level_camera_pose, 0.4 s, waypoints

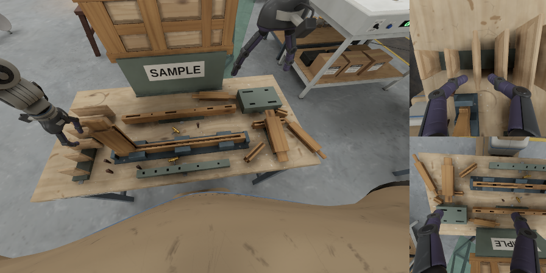R 154 236 337, 0 100 0, -99 0 -13, 126, tips 0 -74 146, 0 74 147. L -516 493 264, -14 99 -2, -13 0 99, 38, tips 0 27 146, 0 -27 146. Base. Camera 607, 0 88 48, 100 0 0
R538559334500600500401500487126t500500500i500500500 L371623316486599498487500599038t500500500i500500500 B500500500

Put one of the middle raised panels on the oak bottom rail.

L369633316486599498487500599038
